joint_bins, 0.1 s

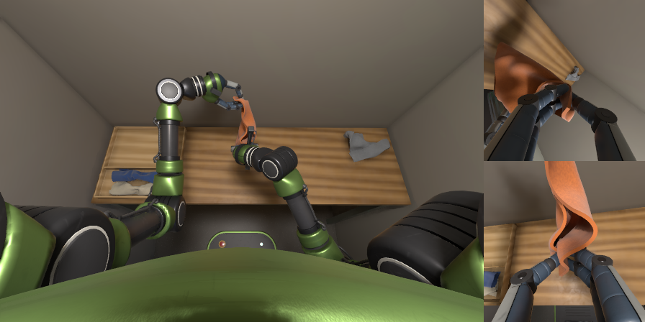R joints -29 -16 132 25 -65 106, 443 -9 254, 62 7 -78, 2 -100 -8, 0, tips 0 -8 146, 12 6 148, -12 3 147. L joints -2 12 106 72 -70 143, 576 8 341, 9 -73 -67, 55 -53 65, 0, tips 0 7 145, 12 -2 146, -12 -3 148. Torso joints 795. Base. Head 0 66. Camera 92 0 918, 41 0 -91, 0 -100 0

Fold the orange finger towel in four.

129 129 131 130 123 131 0 128 128 128 128 128 128 128 128 128 126 130 127 123 124 123 1 128 128 128 128 128 128 128 128 128 128 128 128 128 128 128
